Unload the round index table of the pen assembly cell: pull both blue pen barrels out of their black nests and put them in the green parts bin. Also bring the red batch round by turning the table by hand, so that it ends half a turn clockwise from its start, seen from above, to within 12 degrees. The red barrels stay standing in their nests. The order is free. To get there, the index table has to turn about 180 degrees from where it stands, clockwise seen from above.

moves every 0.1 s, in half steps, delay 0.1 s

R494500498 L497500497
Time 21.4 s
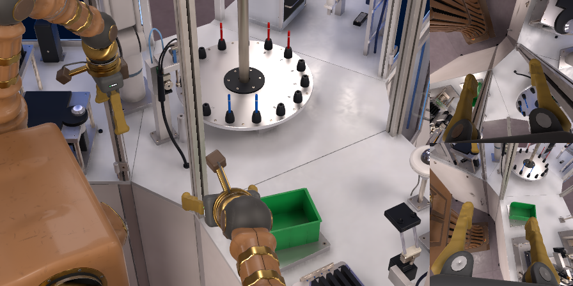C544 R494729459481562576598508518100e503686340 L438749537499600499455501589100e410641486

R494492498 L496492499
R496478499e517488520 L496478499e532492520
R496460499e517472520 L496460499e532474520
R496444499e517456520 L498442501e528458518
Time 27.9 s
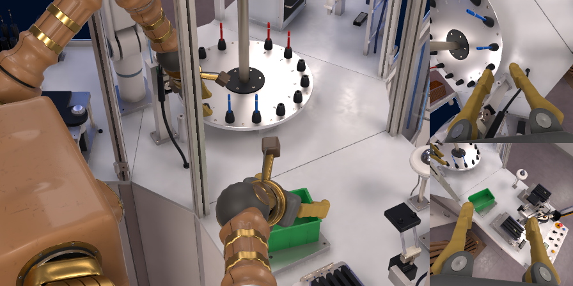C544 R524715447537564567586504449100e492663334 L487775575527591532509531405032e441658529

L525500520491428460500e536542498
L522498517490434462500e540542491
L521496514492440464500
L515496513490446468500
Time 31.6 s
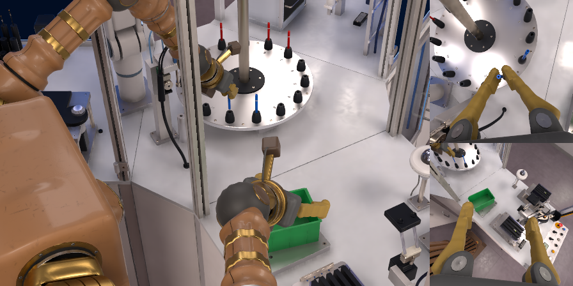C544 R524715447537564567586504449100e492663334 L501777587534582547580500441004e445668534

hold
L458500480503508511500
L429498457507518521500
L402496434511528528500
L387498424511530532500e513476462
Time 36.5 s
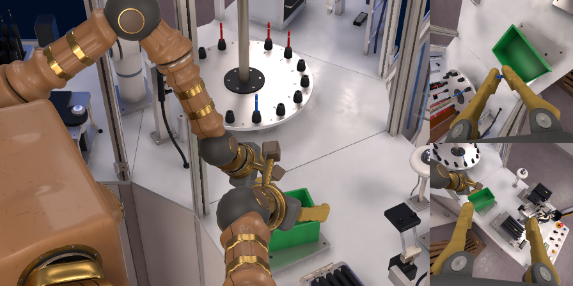C544 R524719447537564567586504449100e492667334 L521777509548582532483545412004e455665504

R494560498e521548527 L494560498e517582505
R496556499e519546526 L494558500e515578504
R497550497e516544525 L492552500e513574504
R497552497e518544526 L492554500e513576504
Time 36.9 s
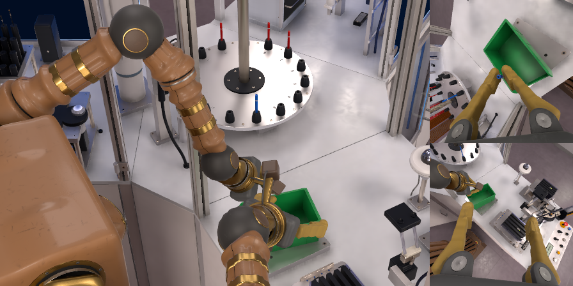C544 R524728447537564567586504449100e493674334 L521786509548582533483545412004e456673504

R495550496e516544525 L492552498e512574503
R496552499e516546525 L494554498e512574503
R496552499e516546525 L494554500e512576503
R496552499e516546525 L494552500e512574503
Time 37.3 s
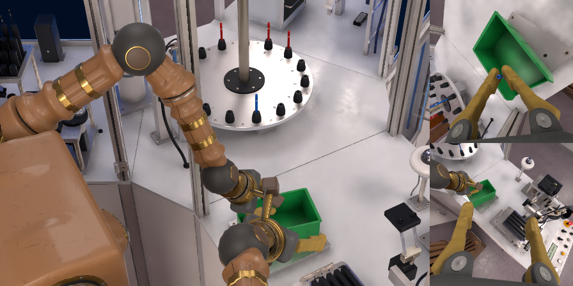C544 R524737447537564567586504449100e493683334 L521795509548582532483545412004e456682504

R495548496e514544523 L494548500e510572503
R495538496e512540522 L494540500e506564500
R497522497e512526522 L494524498e508548500
R496508499e514508523
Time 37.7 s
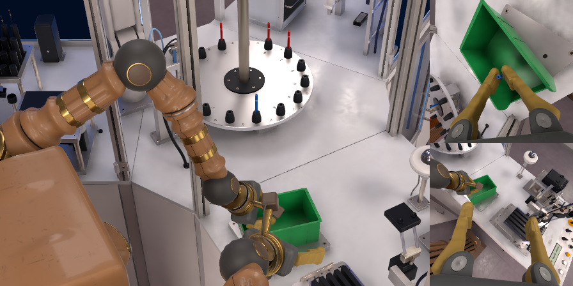C544 R524746447537564567586504449100e492694334 L521803509548582533483545412004e455692504

L494502498
hold
hold
hold
L494502500500500500516
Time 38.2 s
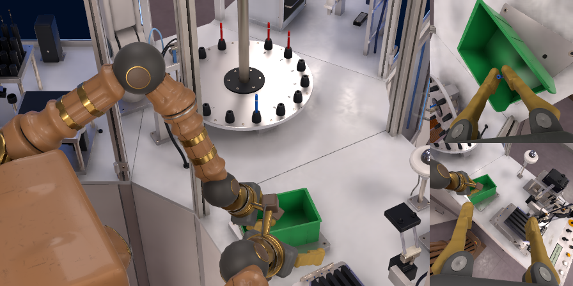C544 R524746447537564567586504449100e492694334 L521803509548582533483545412004e455692504

hold
hold
hold
hold
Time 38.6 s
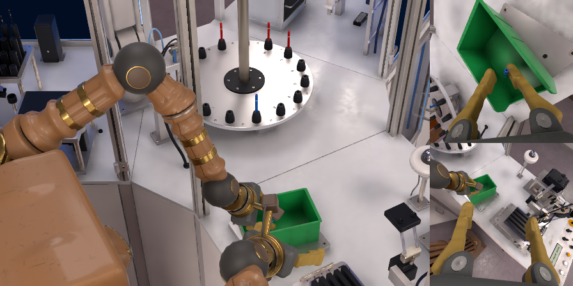C544 R524746447537564567586504449100e492694334 L521804509548582532482545412022e455692504

hold
R497496497 L494498498
R497488497e516484523 L494490498e512512501
R497474497e516468523 L494476498e512496501
R496458499e516452523 L494458498e512480503
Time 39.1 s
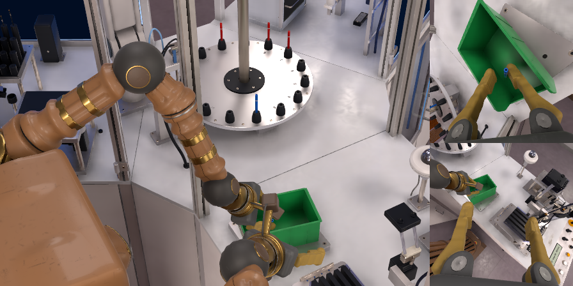C544 R524744447537564567586504449100e492693334 L521802509548582532482545412022e455691504

R494444498e514442525 L492444500e510468503
R494438498e512438524 L492438500e508462502
R495440496e514438523 L492442500e510466503
R497442497e516438525 L494444498e512466503
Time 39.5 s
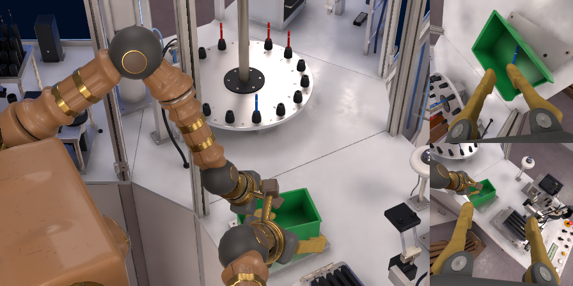C544 R524736447537564567586504449100e492686334 L520793509548582532483545412022e454684504

R496444499e518438526 L494448500e513470504
R496446499e518440526 L494448500e513470504
R496446499e518440526 L494448500e513470504
R497448497e518440524 L494448498e513472504
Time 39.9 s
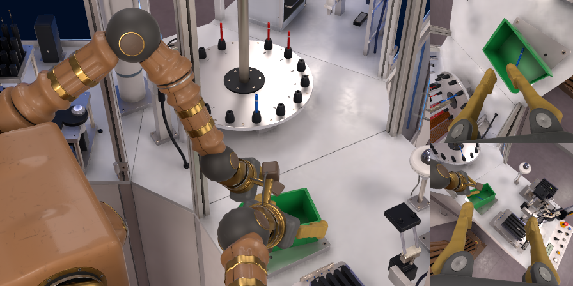C544 R524726447537564567586504449100e492677334 L520784509548582532482545412022e454674504

R497448497e518440524 L494450498e515472504
R497448497e518440526 L494450498e515472504
R494454498e521442527 L494456500e517476505
R494466498e521452527 L492468500e519488506
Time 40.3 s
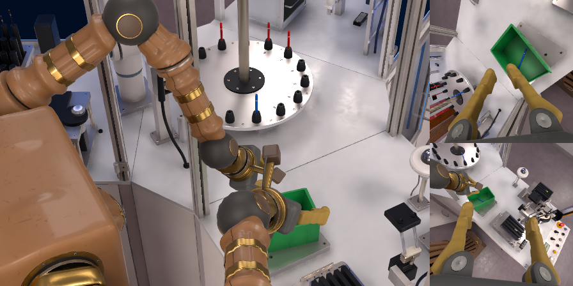C544 R524718447537564567586504449100e492668334 L521775509548582532482545412022e454665504

Le519506506
hold
hold
hold
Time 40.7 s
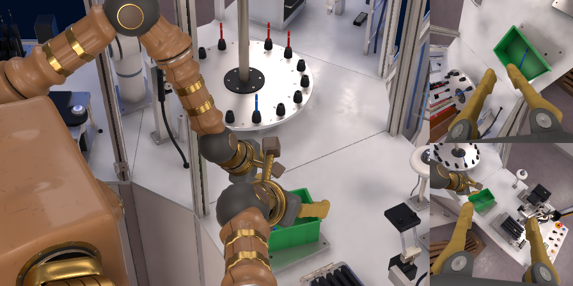C544 R524715447537564567586504449100e492663334 L520773509548582532482545412022e455661504

hold
L465498490496486505510
L437496480491472510500
L407496469485460515500
L391496466485456515500
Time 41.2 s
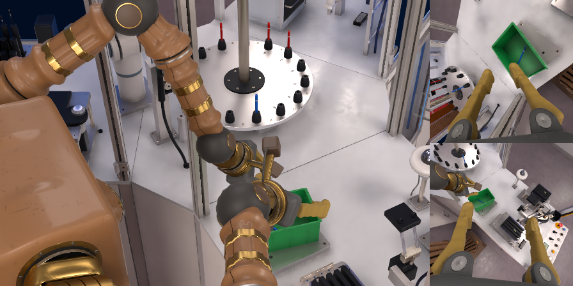C544 R524715447537564567586504449100e492663334 L515772507542584534490542410032e453658502

L382502470488456511500
L381506478490456505500
L398508487494462500500
L419508493497468497500
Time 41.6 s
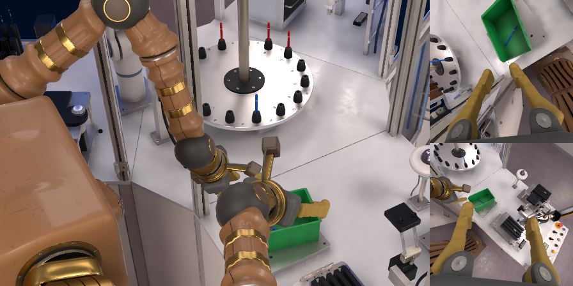C544 R524715447537564567586504449100e492663334 L498772503529588536508535407032e451655500

L434508498499472498500e508512500
L437508503499474496500
L425510514502470492500
L410514532504464487500
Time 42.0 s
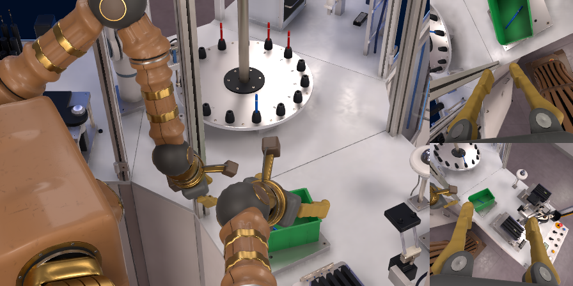C544 R524715447537564567586504449100e492663334 L485774503524588540527533410032e450653499

L402520557507464483500
L405524577507468481500
L423522580508478486500
L442520573507486490500
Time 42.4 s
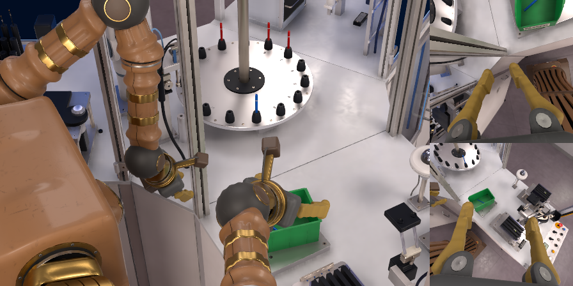C544 R524715447537564567586504449100e492663334 L472776511524585547546532417032e452656503

L454516566507492492500
L458516565506496493500
L455520585509500492500
L452524607509502492500e483540589
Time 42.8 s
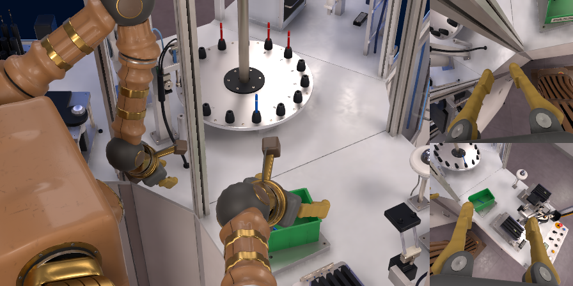C544 R524715447537564567586504449100e492663334 L463780525526582551553532422032e452663517

L461522622508504494500e469530591
L475516624507506498500e458514581
L502502617504508499500e454492558
L526492605501508502500
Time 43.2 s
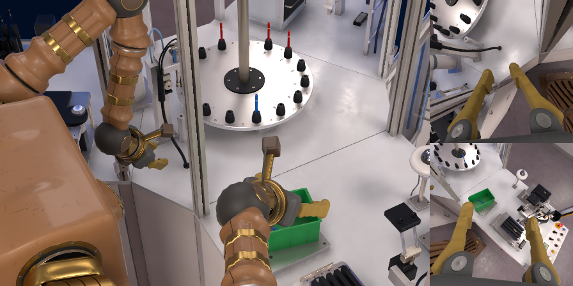C544 R524715447537564567586504449100e492663334 L458783543530579554553533422032e448667529

L551478592499508504500
L565472577496508505500
L579468566494506505500
L587470559492504500500e520490466
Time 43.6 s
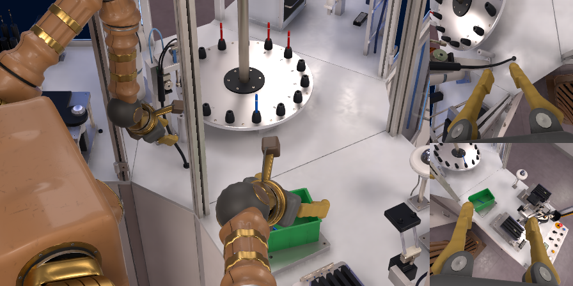C544 R524715447537564567586504449100e492663334 L467781561531580551547534419032e439660534

L595472554489500495500e529506473
L600478550487496488500
L606484545485488479500
L609490542483480472500
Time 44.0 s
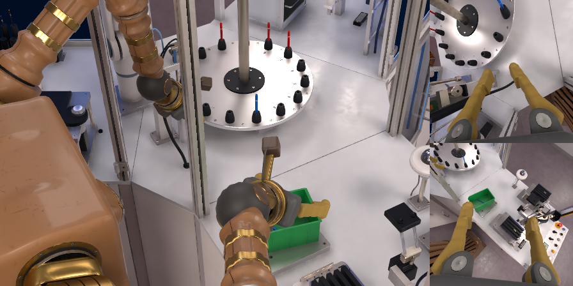C544 R524715447537564567586504449100e492663334 L482777570533582547548528417032e440658531

L607494539480476469500
L604494536480474467500
L588496534486480471500
L569498528493484475500
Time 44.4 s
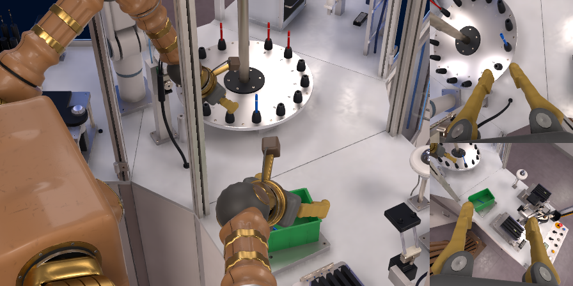C544 R524715447537564567586504449100e492663334 L501775577541581542561510421032e441663535

L538500519
hold
hold
hold
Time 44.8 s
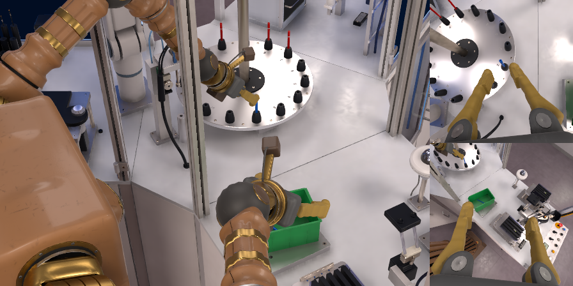C544 R524715447537564567586504449100e492663334 L511775581547578542567501425032e442668537

hold
L499518510501494498500
L507534519503490497500e554568480
L513546527e560584480
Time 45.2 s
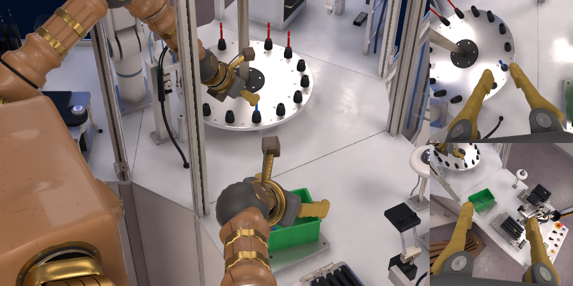C544 R524715447537564567586504449100e492663334 L512776581547577543567500426032e443669538

L515548527e558588479
L512542524e552584480
L507534521
hold
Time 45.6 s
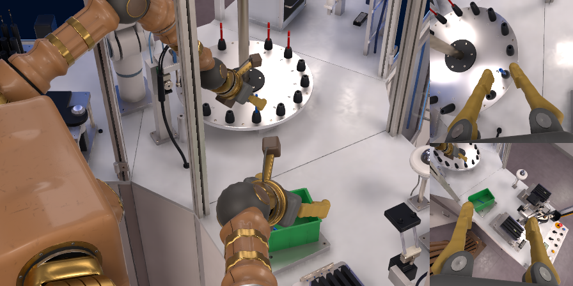C544 R524715447537564567586504449100e492663334 L517784586546576545570500428032e448680537

L492510506
hold
L485502502500498500468
hold
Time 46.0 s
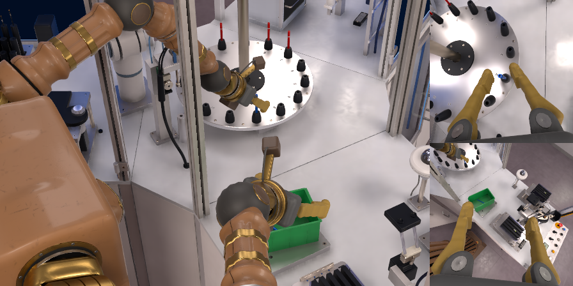C544 R524715447537564567586504449100e492663334 L518786586547576545569500428032e449681538

hold
hold
hold
hold
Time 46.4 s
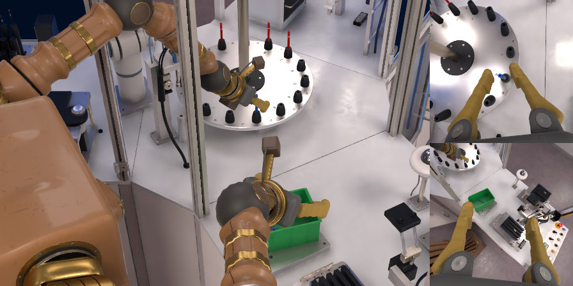C544 R524715447537564567586504449100e492663334 L518786587547576545570500428029e448681538

hold
hold
L484500504
L484486504
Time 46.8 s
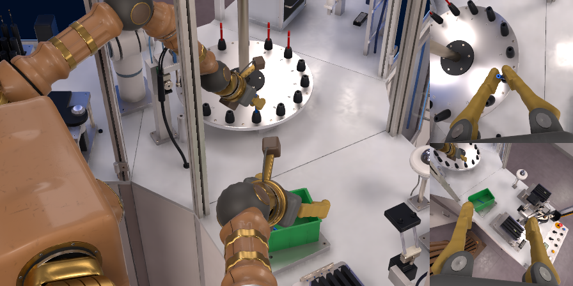C544 R524715447537564567586504449100e492663334 L518786586547576545570500428005e448681538

L484470504
L484456504
L484452504
L487468502
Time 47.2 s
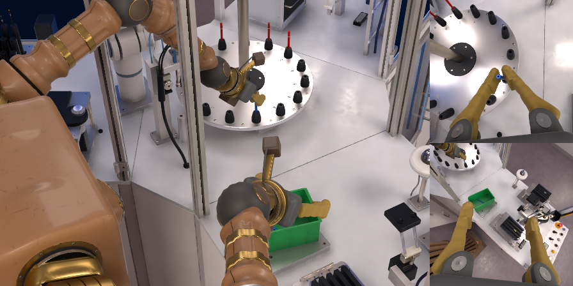C544 R524715447537564567586504449100e492663334 L518781587547576545570500428004e448676536

L487484502
hold
hold
hold
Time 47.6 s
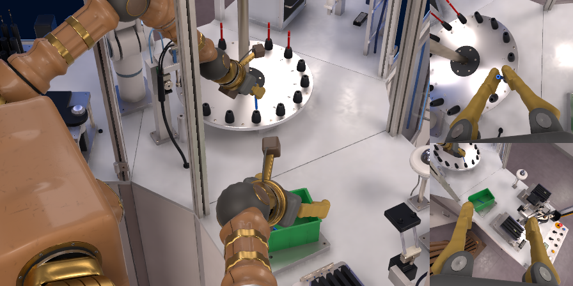C544 R524715447537564567586504449100e492663334 L518777587547576545570500428004e448674535

L455504491501506511500
L420506481503512520500
L387506467502512528500
L370506460502508530500
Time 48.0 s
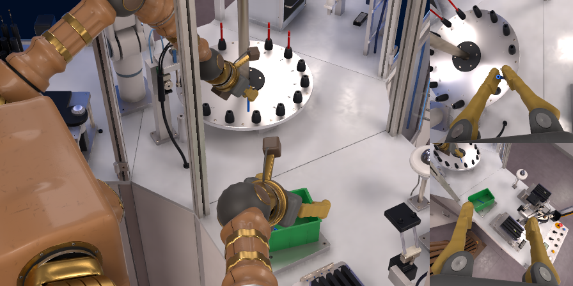C544 R524715447537564567586504449100e492663334 L511778584544579544566505425004e446672536

L362506452501504532500
L361506447499500531500e521476450
L360508443500496527500e525480449
L361510441501492525500e527488451
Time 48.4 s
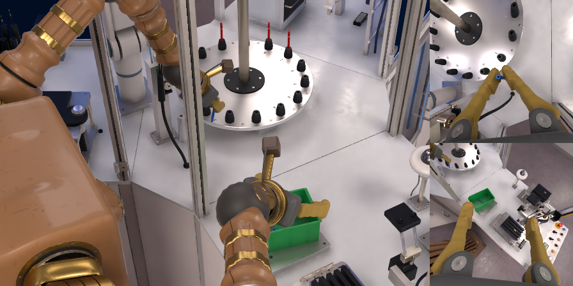C544 R524715447537564567586504449100e492663334 L490778576532585542562516423004e441663534

L363518433502486521500e528498462
L369526429503484518500e532510468
L375534422502482515500
L380538417500482515500
